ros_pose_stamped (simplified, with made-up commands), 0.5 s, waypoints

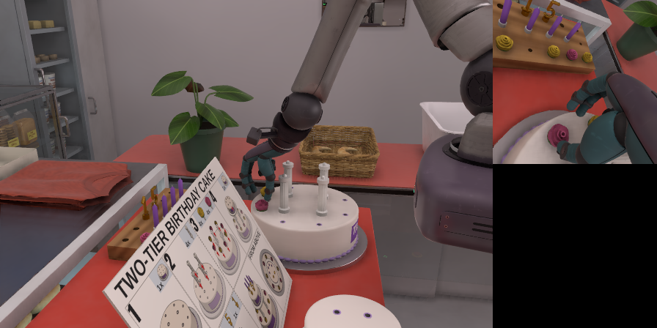R 502 -99 133, 0 0 -100, 92 -40 0, 40, tips 14 19 125, 24 74 126, 6 74 125, -10 40 60, -22 40 54. Base. Camera 107 727 539, 43 -83 -35, -89 -45 -2
pose: {position: {x: 0.5021, y: -0.0986, z: 0.1332}, orientation: {x: 0.835, y: 0.550, z: -0.001, w: 0.002}}
gripper: {position: 0.0401}
thumb: {thumb_x: 0.0144, thumb_y: 0.0190, thumb_z: 0.1246}
index: {index_x: 0.0236, index_y: 0.0743, index_z: 0.1257}
middle: {middle_x: 0.0064, middle_y: 0.0740, middle_z: 0.1251}
ring: {ring_x: -0.0100, ring_y: 0.0404, ring_z: 0.0603}
little: {little_x: -0.0220, little_y: 0.0403, little_z: 0.0539}
base: {forward: 0.0000, left: 0.0000, turn_left: 0.000}

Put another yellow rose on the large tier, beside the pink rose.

pose: {position: {x: 0.6832, y: -0.1957, z: 0.1386}, orientation: {x: 0.699, y: 0.715, z: 0.003, w: -0.002}}
gripper: {position: 0.0393}
thumb: {thumb_x: 0.0150, thumb_y: 0.0194, thumb_z: 0.1245}
index: {index_x: 0.0235, index_y: 0.0741, index_z: 0.1257}
middle: {middle_x: 0.0064, middle_y: 0.0749, middle_z: 0.1251}
ring: {ring_x: -0.0100, ring_y: 0.0407, ring_z: 0.0657}
little: {little_x: -0.0213, little_y: 0.0391, little_z: 0.0596}
